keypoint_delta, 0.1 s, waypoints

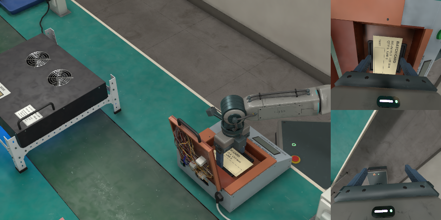R -25 1070 1928, 0 100 0, 11 0 99, 110. L 131 1310 1122, -1 100 0, 78 0 63, 84. Camera 1394, -4 70 72, 100 6 0

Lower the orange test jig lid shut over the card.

R500500500500499500500500500 L499447500502500499501501500
